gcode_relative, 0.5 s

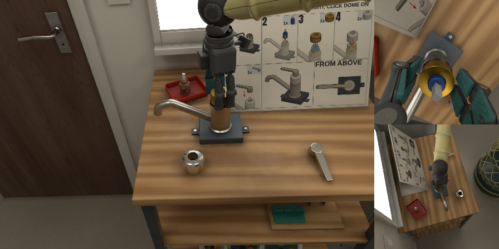R 827 -37 975, -1 -1 -100, -100 9 1, 61. Camera 272 209 1450, 70 -19 -69, -33 -94 -7

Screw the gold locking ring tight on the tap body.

G91 G1 X-0.2 Y-0.5 Z-0.8 A0.1 B-0.1 C15.8 S60.5
